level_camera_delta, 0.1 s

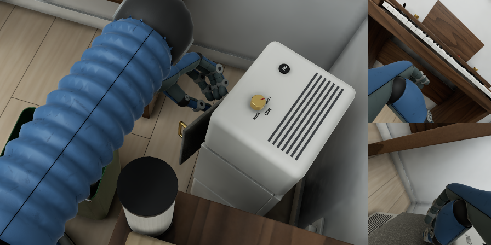R 128 1030 560, 72 64 -29, 37 0 93, 16, tips 27 54 198, 37 96 200, 7 96 200, -22 97 194. L -505 828 641, 94 33 9, 11 -5 -99, 154, tips 26 17 196, 37 -167 198, 7 -168 200, -22 -169 194. Camera 1441, 5 90 43, 100 -6 0

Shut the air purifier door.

R504504489498510496501t500500500i500500500m500500500r500500500 L500500500500500500500i500500500m500500500
